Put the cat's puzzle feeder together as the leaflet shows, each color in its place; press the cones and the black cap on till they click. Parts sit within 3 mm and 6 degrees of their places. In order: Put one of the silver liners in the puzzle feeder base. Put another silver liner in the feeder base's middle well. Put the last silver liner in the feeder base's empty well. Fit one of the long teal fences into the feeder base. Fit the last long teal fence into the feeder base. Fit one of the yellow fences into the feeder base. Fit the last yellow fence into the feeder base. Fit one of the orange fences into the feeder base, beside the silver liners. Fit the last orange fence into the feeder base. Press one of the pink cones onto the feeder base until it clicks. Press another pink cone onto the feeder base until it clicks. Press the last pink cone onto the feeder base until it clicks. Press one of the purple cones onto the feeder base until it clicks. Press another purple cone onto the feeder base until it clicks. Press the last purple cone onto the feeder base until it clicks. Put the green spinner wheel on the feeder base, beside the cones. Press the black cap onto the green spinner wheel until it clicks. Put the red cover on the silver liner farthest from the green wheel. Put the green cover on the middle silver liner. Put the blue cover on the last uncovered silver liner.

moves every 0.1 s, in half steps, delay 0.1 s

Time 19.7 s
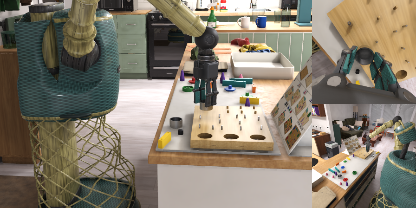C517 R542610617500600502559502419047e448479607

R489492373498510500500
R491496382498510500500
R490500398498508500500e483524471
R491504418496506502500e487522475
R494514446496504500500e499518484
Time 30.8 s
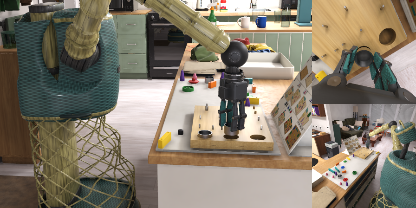C517 R560617573500600500549500413046e461495596

R498518502
R500524500
R502526502
R502522504
R500512502
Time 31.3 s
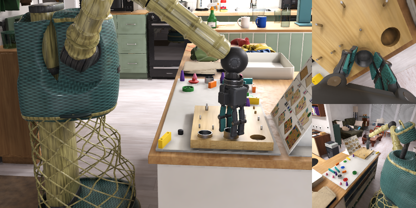C517 R560622573500600500549500413046e463497596

R500502502
hold
hold
R500498502500500500515
R500498502500500500514
hold
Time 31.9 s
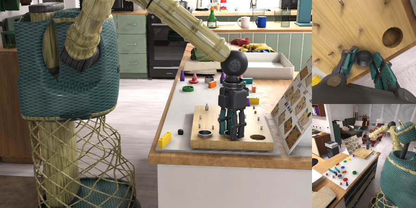C517 R560624574500600500549500413051e464497596

hold
R500496502
R500490502
R500474508
R501456516e484482509
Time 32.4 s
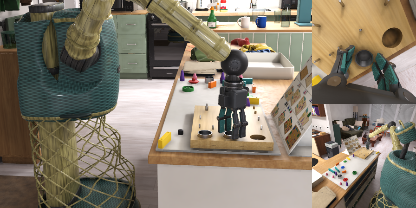C517 R560623574500600500549500413060e463497596

R503448534e485474515
R504452556e491466528
R505468580500500500506e502464538
R508488602e514466545
R507500616e524468549
